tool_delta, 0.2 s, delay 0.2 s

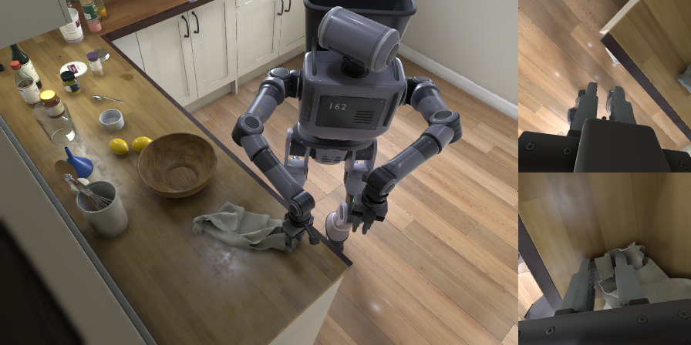R 145 1176 658, -1 100 -1, -78 -2 -63, 28. L 337 1068 642, -8 99 -12, -98 -5 21, 20. Camera 1193, 2 78 62, 100 -2 0

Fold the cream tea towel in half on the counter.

R501500501500500500481 L500500500
